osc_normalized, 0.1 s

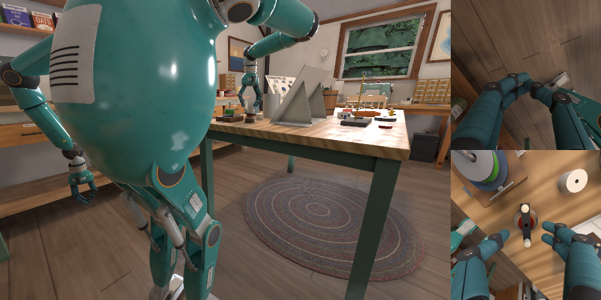R 511 -90 879, 1 0 -100, 75 -66 0, 53, tips 0 -36 145, 12 34 147, -12 34 147. L -79 449 479, 1 0 -100, 81 -59 1, 0, tips 0 4 145, 12 -3 146, -12 -3 146. Base. Camera -418 -471 936, 83 47 -29, 49 -87 -2

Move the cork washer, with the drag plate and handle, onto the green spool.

[-0.004, -0.004, -0.050, -0.011, -0.009, 0.014, 0.16, 0.000, 0.000, 0.000, 0.000, 0.000, 0.000, 0.000, 0.000, 0.000, 0.000, 0.000, 0.000, 0.000, 0.000, 0.000, 1.00, 0.000, 0.000, 0.000, 0.000, 0.000, 0.000, 0.000, 0.000, 0.000, 0.000, 0.000, 0.000]
